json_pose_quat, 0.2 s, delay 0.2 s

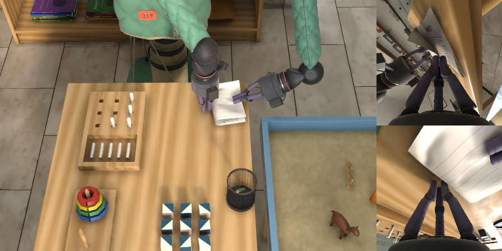R 572 162 16, 0 0 -100, 8 100 0, 11. L 558 261 31, 7 -90 -44, -3 43 -90, 4. Camera 1702 172 1357, -62 -4 -79, -2 100 -3
{"right": {"position": [0.572, 0.162, 0.016], "rotation": [0.001, -0.042, -0.999, 0.000], "gripper": 0.011}, "left": {"position": [0.558, 0.261, 0.031], "rotation": [0.023, -0.034, 0.847, -0.531], "gripper": 0.004}}

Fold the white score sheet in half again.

{"right": {"position": [0.562, 0.163, 0.016]}, "left": {"position": [0.554, 0.262, 0.028], "rotation": [0.035, -0.054, 0.845, -0.531], "gripper": 0.000}}
